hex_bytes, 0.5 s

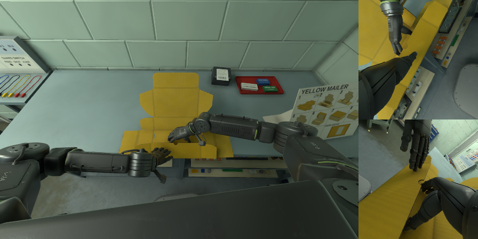R 2 647 291, -3 100 1, -100 -3 -1, 81, tips 12 -11 103, 18 89 104, 2 91 105, -11 90 102, -24 87 86. L -88 612 155, -11 97 -23, -40 -26 -88, 23, tips 47 -88 62, 23 -121 82, 4 -126 89, -15 -122 82, -33 -103 71. Base. Head -7 56. Camera 1459, 0 83 55, 100 0 0

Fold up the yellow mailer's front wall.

7FC80280280080080017A80E7F17FF80080080080F7E880D80080080080080080080C806804835804811A6B8008008008008008008007DE7DB8008008007FF7EE7F1800800800800800
